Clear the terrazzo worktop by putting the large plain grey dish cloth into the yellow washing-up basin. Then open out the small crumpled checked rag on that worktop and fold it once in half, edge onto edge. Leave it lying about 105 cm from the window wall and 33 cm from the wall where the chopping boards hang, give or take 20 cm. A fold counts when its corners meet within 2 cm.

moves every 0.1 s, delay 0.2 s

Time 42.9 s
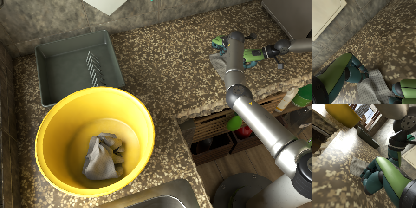C559 R604766458463593500407463500000t522544581i518546624m506543574r490541567l478539560e725708446 L585764485500600500526500403000t514464626i517449625m506456569r490459561l479460556e574707377

R519470503500501499500i499504502 L500490501t500510500i499485499r500500502l500500502
R529469504500502498500 L499481500i500496498r500500502
R536468505500503497500 L498476495t500501500i500502499r500500502e485486496
R538468505499503497500 L494477488l500500501e476483492
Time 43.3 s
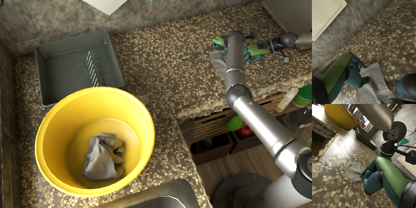C559 R610754459464593501407464501000t522544581i517547624m506543574r490541567l478539560e734702445 L585761485500600500526500403020t515477625i515427626m506456574r490459564l478460558e573705377

R538468505499503497500 L488481478r500501501e465487483
R539468506500503497500 L484486469e459494475
R539468506500502497500 L484491470e464497476
R539468505500502497500 L488494478
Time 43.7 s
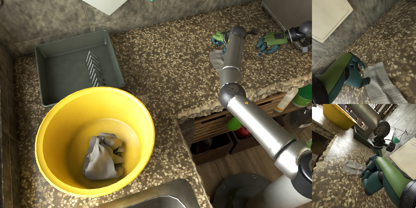C559 R627740461467595502406467506000t522544581i517547624m506543574r490541567l478539560e748693438 L581752478499600500526501403020t515477625i515430626m506456574r490460566l478461559e559700370

R539469506499503497500 L495497489
R540469506499503497500
R536471505500502498500 L500500500
R533473505500502498500
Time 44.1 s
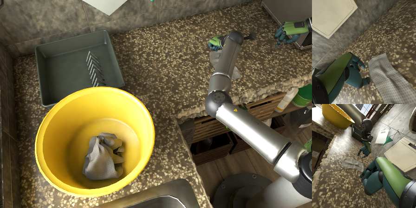C559 R644726463471596503405471511000t522544581i517547624m506543574r490541567l478539560e760687428 L577750470500600500526500403020t515477625i515430626m506456574r490460566l478460559e552699366

R526478504499502498500
R517486502
R508494502500500499500
R503498501
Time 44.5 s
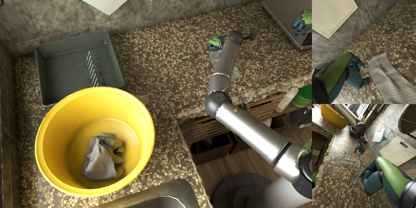C559 R657716465474596503404474513000t522544581i517547624m506543574r490541567l478539560e766684421 L577750470500600500526500403020t515477625i515430626m506456574r490460566l478460559e552699366

hold
hold
L503504507501501500500
L506509515501502500500
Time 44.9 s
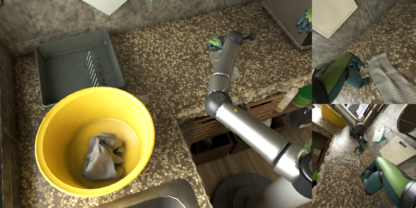C559 R658715465474597504404474513000t522544581i517547624m506543574r490541567l478539560e767684421 L577750470500600500526500403020t515477625i515430626m506456574r490460566l478460559e552699366

L510515523501503500500
L512517527501503500500
L513519528501503501500
L511518526502503501500
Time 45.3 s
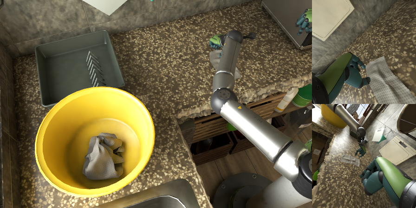C559 R658715465474597504404474513000t522544581i517547624m506543574r490541567l478539560e766684421 L580755479500600501522501402020t515477625i515430626m506456574r490460566l478460559e562702372

L508516519
L504514510
L502513505
L500513502
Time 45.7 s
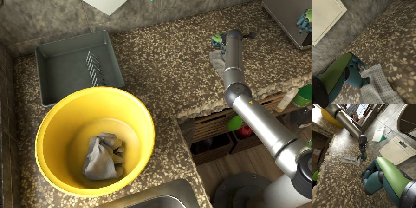C559 R658715465474597504404474513000t522544581i517547624m506543574r490541567l478539560e766684421 L584762487500600503519503402020t515477625i515430626m506456574r490460566l478460559e575705378

L500512500
L500511500
L500506500
Lt500499500
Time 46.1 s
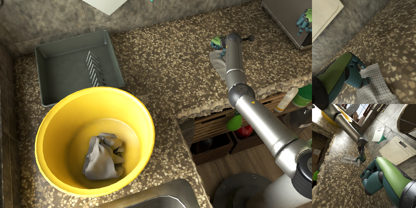C559 R658715465474597504404474513000t522544581i517547624m506543574r490541567l478539560e766684421 L584767487499600503519503402020t515478625i515430626m506456574r490460566l478460559e577707378

L499505500t501499500
hold
hold
Lt500497500i500504500
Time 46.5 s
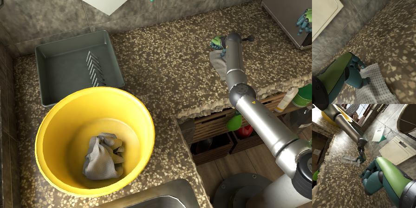C559 R658715465474597504404474513000t522544581i517547624m506543574r490541567l478539560e766684421 L584767487499600503519503402020t515478624i515430626m506456574r490460566l478460559e578707379

Lt500495500i500506500
Li500506500
Lt500494500i500506500
Li501506500
Lt501494500i501506500
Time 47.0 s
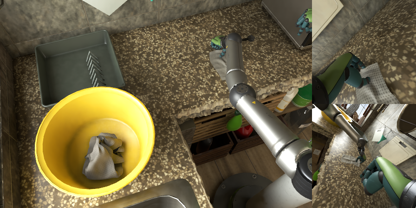C559 R658715465474597504404474513000t522544581i517547624m506543574r490541567l478539560e766684421 L584767487500600503519503402015t514476625i515435626m506456574r490460566l478460559e578707379

Lt501494500i501506500
Lt501494500i501506500
Lt500493500i500506500
Lt500493499i500506499
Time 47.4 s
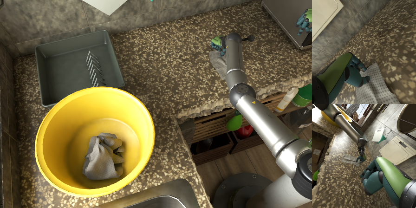C559 R658715465474597504404474513000t522544581i517547624m506543574r490541567l478539560e766684421 L584767487499600503519503402008t515472625i516442626m506456574r490460566l478460559e578707379

Lt501492499i501507498
Lt501493499i501506498
hold
Lt500495500i500502500
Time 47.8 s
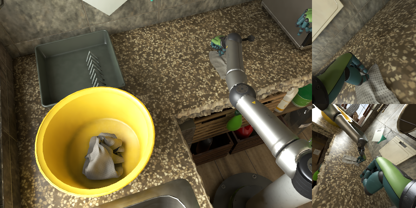C559 R658715465474597504404474513000t522544581i517547624m506543574r490541567l478539560e766684421 L584767487499600503519503402000t514466624i517450625m506456574r490460566l478460559e578707378

Lt500494500
Lt501499500
Lt501494498
Lt501489497i501508498m500500498r500499498l501500499
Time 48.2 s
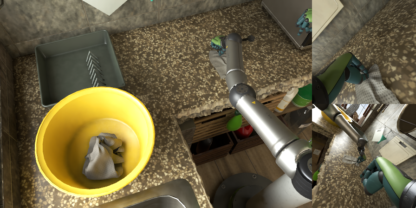C559 R658715465474597504404474513000t522544581i517547624m506543574r490541567l478539560e766684421 L584767487499600503519503402000t514464625i517450625m506456574r490460566l478460559e577707378

Lt502487496i502509497m500500497r500500497l501500497
Lm500500497
Lt502487496i502509496m500500497r500500497
Lm500500497r500500497l501500498
Lm500500497l501499498
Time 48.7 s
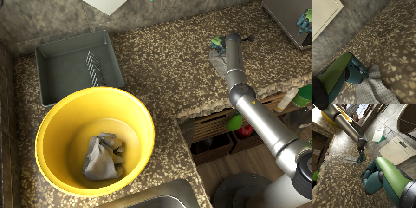C559 R658715465474597504404474513000t522544581i517547624m506543574r490541567l478539560e766684421 L584767487499600503519503402000t515463625i518451625m506456571r490460563l479460557e577707378

Lm500500497r500500497l500500498
L500504499m500500497l500500498
L501499497m500500497r500499497l500500498
L502491493m500500497l500499498
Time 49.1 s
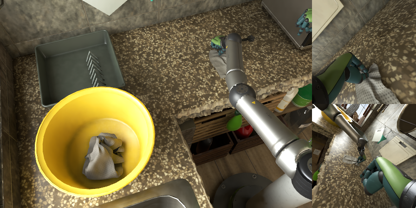C559 R658715465474597504404474513000t522544581i517547624m506543574r490541567l478539560e766684421 L584767487499600503519503402000t515462625i518449625m506456567r490460560l479460554e577707378

L502483489m500500497e478491492
L502477487m500499498r499499499l500499499
L503478485499500500500r499499499l500499499
L504481483m500499499
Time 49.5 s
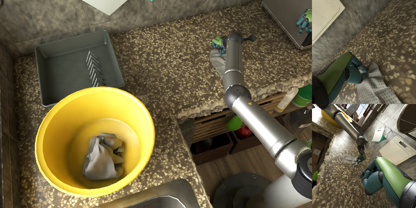C559 R658715465474597504404474513000t522544581i517547624m506543574r490541567l478539560e766684421 L585762484499600503520503402000t515462625i518449625m506456564r491459557l479459552e568704375

L505487479r500499499
L506493477499499499500
L506498475r500499499
L506502475
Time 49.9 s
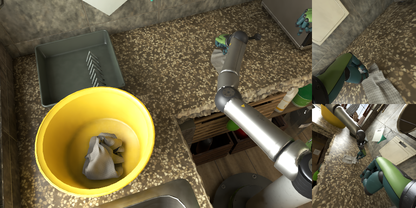C559 R658715465474597504404474513000t522544581i517547624m506543574r490541567l478539560e766684421 L587755476499600503520503402000t515462625i518449625m506455563r490458556l478458551e559702370

L505506476499499500500e485501488
L506509478498499500500
L505510482
L503511485
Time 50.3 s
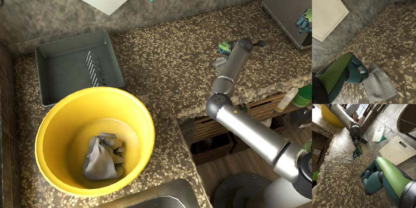C559 R658715465474597504404474513000t522544581i517547624m506543574r490541567l478539560e767684421 L589756465499600502522502402000t515462625i518449625m506455562r490457556l478458551e552703364

L503512486
L503513487
L503513489499500499500
L503512490
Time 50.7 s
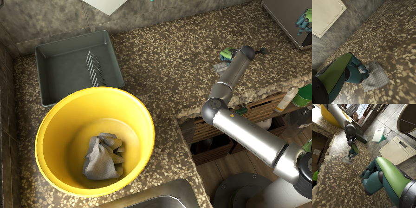C559 R658715465474597504404474513000t522544581i517547624m506543574r490541567l478539560e766684421 L591761458499600501521501402000t515462625i518449625m506455562r490457556l478458551e549707361

L502507494
L500503498
hold
hold
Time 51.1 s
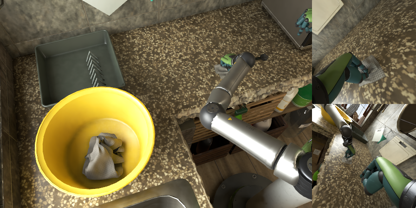C559 R658715465474597504404474513000t522544581i517547624m506543574r490541567l478539560e766684421 L592765455500600500522500402000t515462625i518449625m506455562r490457556l478458551e548709359

hold
L505500501500496500500
L510499501501494500500
L508499501501495500500
L503500500500498500500
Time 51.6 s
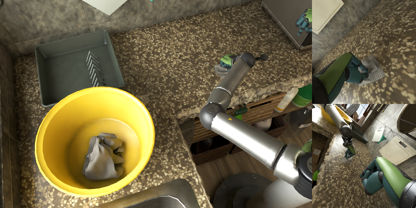C559 R658715465474597504404474513000t522544581i517547624m506543574r490541567l478539560e766684421 L593765455500600500525500403000t515462625i518449625m506455562r490457556l478458551e550709360

hold
hold
hold
hold
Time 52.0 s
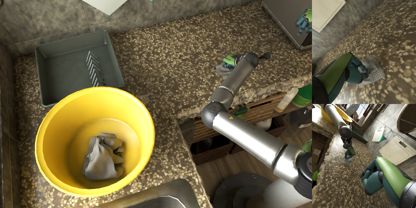C559 R658715465474597504404474513000t522544581i517547624m506543574r490541567l478539560e766684421 L594765455500600500528500404000t515462625i518449625m506455562r490457556l478458551e550709361

hold
hold
hold
hold
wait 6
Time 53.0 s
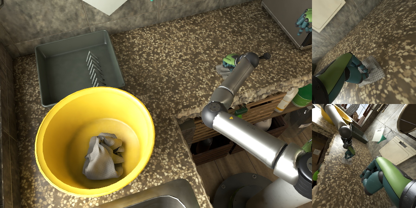C559 R658715465474597504404474513000t522544581i517547624m506543574r490541567l478539560e766684421 L594765455500600500528500404000t515462625i518449625m506455562r490457556l478458551e550709361

hold
hold
hold
hold
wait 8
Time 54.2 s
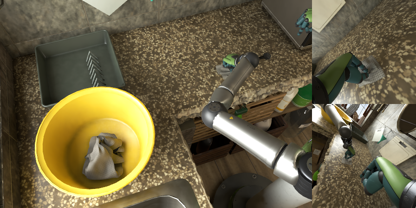C559 R658715465474597504404474513000t522544581i517547624m506543574r490541567l478539560e766684421 L594765455500600500528500404000t515462625i518449625m506455562r490457556l478458551e550709361

hold
Lt501489497
Lt501495498i500504499m500501503r500501502l500500501
Lt500506500i498491501m500502507r500502506l501502505
Lt500514500i497482500m500501507
Lt500516500i497480499m500501508l501502506
Lt500510500i498487500m500500506r500500502l500501504
Lm500500503r500500502
